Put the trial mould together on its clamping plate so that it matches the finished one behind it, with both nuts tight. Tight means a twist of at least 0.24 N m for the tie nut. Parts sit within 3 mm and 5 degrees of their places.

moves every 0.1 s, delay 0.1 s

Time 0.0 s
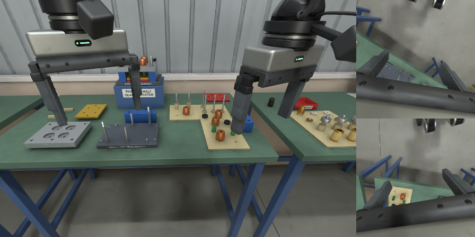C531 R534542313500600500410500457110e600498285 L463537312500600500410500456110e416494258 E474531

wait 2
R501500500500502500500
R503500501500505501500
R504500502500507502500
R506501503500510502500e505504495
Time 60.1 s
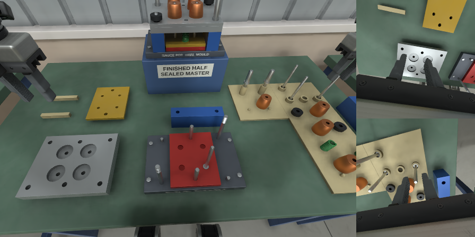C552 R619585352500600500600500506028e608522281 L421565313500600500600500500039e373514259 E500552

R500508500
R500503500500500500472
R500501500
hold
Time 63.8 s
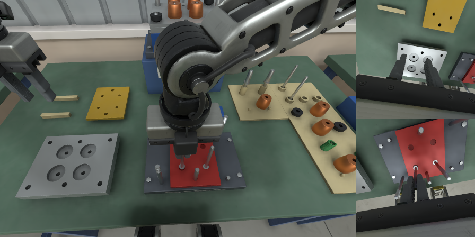C552 R498581287500600500600500506007e564500300 L421565313500600500600500500039e373514259 E500552

R500502500
R500503500
R500503500
R500502500
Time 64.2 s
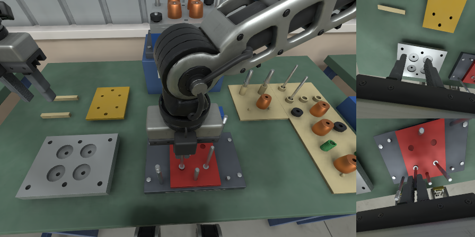C552 R498582288500600500600500506007e564500300 L421565313500600500600500500039e373514259 E500552

R500502500
R500502500
R500503500
R500504500
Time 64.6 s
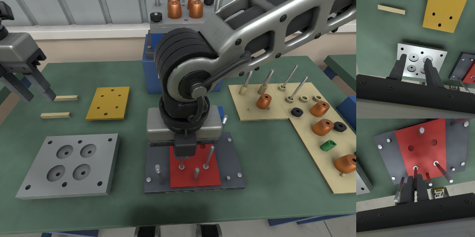C552 R498583288500600500600500506007e564501301 L421565313500600500600500500039e373514259 E500552

hold
hold
R500501500500501500517
hold
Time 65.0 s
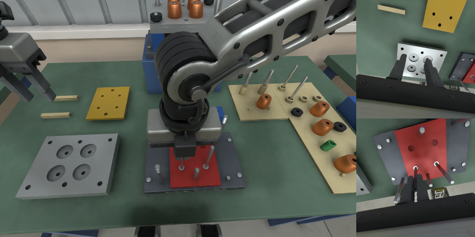C552 R498583288500600500600500506012e564501301 L421565313500600500600500500039e373514259 E500552

hold
hold
R500498500
R500489500
R500478500
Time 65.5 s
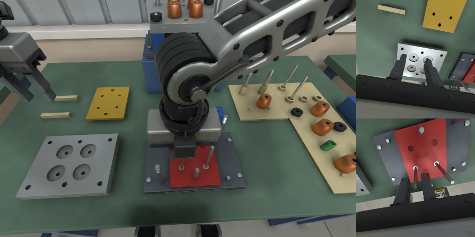C552 R498583288500600500600500505024e564500300 L421565313500600500600500500039e373514259 E500552

R503471502
R509470506500500500504
R526479517
R544489529
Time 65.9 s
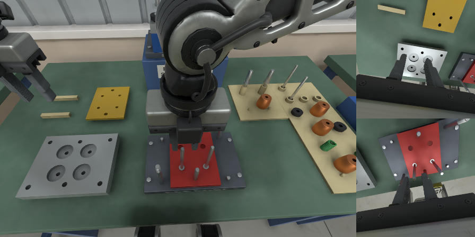C552 R501571290500600500600500505028e573496296 L421565313500600500600500500039e373514259 E500552

R553496535
R554498535
R553500535e543512476
R554500536
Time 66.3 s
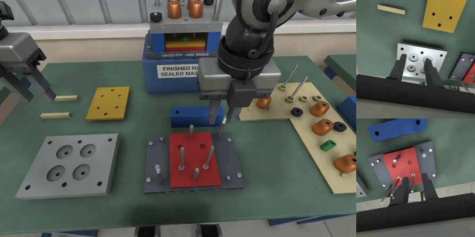C552 R524569305499600500600501505028e596502287 L421565313500600500600500500039e373514259 E500552

R554500536
R554501535
R554502536
R554503536
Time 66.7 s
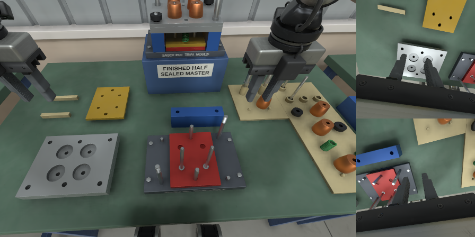C552 R547569320499600500600501505028e608509278 L421565313500600500600500500039e373514259 E500552

R554503536e509506491
R554503536
R554503536
R553505536
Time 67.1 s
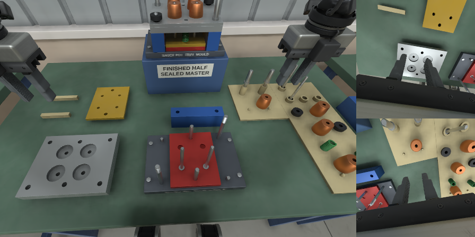C552 R571570336499600500600501505028e611512275 L421565313500600500600500500039e373514259 E500552

R548506533
R541506529
R529506521
R516506513
